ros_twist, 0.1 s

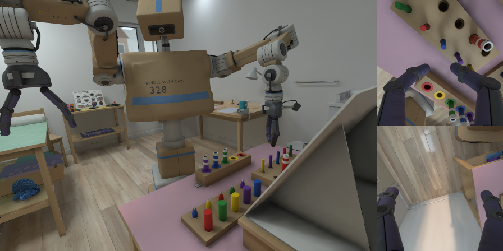R 398 -402 269, 0 0 -100, 0 100 0, 126, tips 0 -74 146, 0 74 147. L 391 300 119, -1 0 -100, 91 -42 0, 31, tips 0 24 146, 0 -24 147. Base. Camera 940 -156 364, -94 25 -25, 27 96 -6

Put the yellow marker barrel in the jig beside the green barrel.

right_twist: {linear: {x: 0.000, y: 0.000, z: 0.000}, angular: {x: 0.00, y: 0.00, z: 0.00}}
right_gripper: {position: 0.126}
right_thumb: {thumb_x: 0.000, thumb_y: 0.000, thumb_z: 0.000}
right_index: {index_x: 0.000, index_y: 0.000, index_z: 0.000}
left_twist: {linear: {x: 0.055, y: 0.224, z: -0.002}, angular: {x: 0.00, y: 0.00, z: 0.00}}
left_gripper: {position: 0.031}
left_thumb: {thumb_x: 0.000, thumb_y: 0.000, thumb_z: 0.000}
left_index: {index_x: 0.000, index_y: 0.000, index_z: 0.000}
cmd_vel: {linear: {x: 0.000, y: 0.000}, angular: {z: 0.00}}
